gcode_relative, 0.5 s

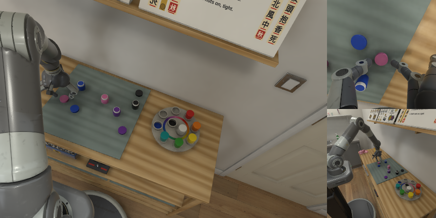R 558 304 46, 0 0 -100, -25 97 0, 51, tips 0 -39 175, 30 125 157, 0 36 178, -30 123 159. Base. Camera 85 -201 926, 57 1 -82, 29 -94 19

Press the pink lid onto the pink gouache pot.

G91 G1 X0.5 Y0.0 Z-14.1
